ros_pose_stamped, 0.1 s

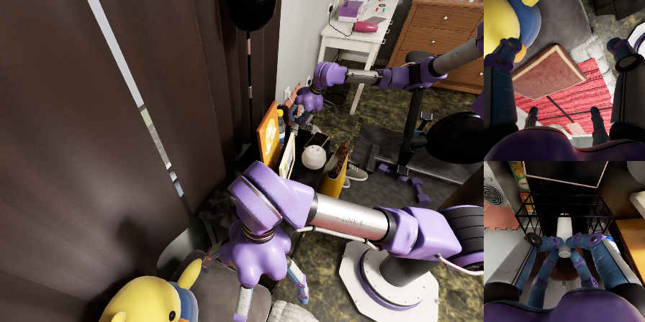R 548 -493 837, 31 -16 -94, 91 33 24, 20, tips 0 -16 177, 17 1 175, 1 23 178, -22 -2 178. L 759 298 1007, 8 19 -98, -24 -95 -20, 195, tips 0 110 179, 110 0 179, 0 -110 179, -110 0 179. Camera 743 452 1568, 7 -67 -74, -100 -4 -6
right_pose: {position: {x: 0.5476, y: -0.4934, z: 0.8372}, orientation: {x: 0.578, y: 0.797, z: 0.027, w: 0.173}}
right_gripper: {position: 0.0197}
right_thumb: {thumb_x: 0.0000, thumb_y: -0.0160, thumb_z: 0.1767}
right_index: {index_x: 0.0166, index_y: 0.0006, index_z: 0.1753}
right_middle: {middle_x: 0.0012, middle_y: 0.0232, middle_z: 0.1781}
right_ring: {ring_x: -0.0219, ring_y: -0.0016, ring_z: 0.1776}
left_pose: {position: {x: 0.7586, y: 0.2977, z: 1.0070}, orientation: {x: -0.987, y: 0.125, z: -0.027, w: 0.098}}
left_gripper: {position: 0.1954}
left_thumb: {thumb_x: 0.0000, thumb_y: 0.1098, thumb_z: 0.1788}
left_index: {index_x: 0.1099, index_y: 0.0000, index_z: 0.1788}
left_middle: {middle_x: 0.0000, middle_y: -0.1099, middle_z: 0.1788}
left_ring: {ring_x: -0.1099, ring_y: 0.0000, ring_z: 0.1788}

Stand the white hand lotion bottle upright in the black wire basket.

right_pose: {position: {x: 0.5476, y: -0.4934, z: 0.8356}, orientation: {x: 0.579, y: 0.797, z: 0.027, w: 0.173}}
right_gripper: {position: 0.0047}
right_thumb: {thumb_x: -0.0010, thumb_y: -0.0142, thumb_z: 0.1757}
right_index: {index_x: 0.0128, index_y: 0.0020, index_z: 0.1734}
right_middle: {middle_x: -0.0052, middle_y: 0.0083, middle_z: 0.1701}
right_ring: {ring_x: -0.0093, ring_y: 0.0060, ring_z: 0.1708}
left_pose: {position: {x: 0.7586, y: 0.2978, z: 1.0070}, orientation: {x: -0.987, y: 0.125, z: -0.027, w: 0.098}}
